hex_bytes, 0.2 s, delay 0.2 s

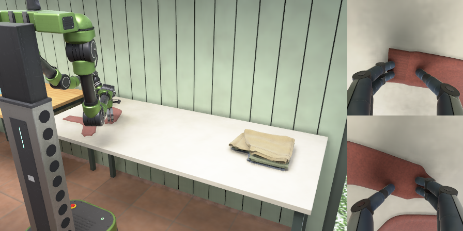R -454 838 1939, 0 100 0, 33 0 -94, 42, tips 0 -30 145, 12 29 146, -12 29 147. L -565 838 2201, 0 100 1, 84 0 -54, 43, tips 0 30 145, 12 -29 147, -12 -29 147. Base. Camera 856, -1 39 92, 100 2 0

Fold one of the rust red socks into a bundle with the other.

8017DD805800800800FFF8008E27958007497BC8007487BC7FD81B809800800800FFF8007057958008C07C68008BD7C7800800800
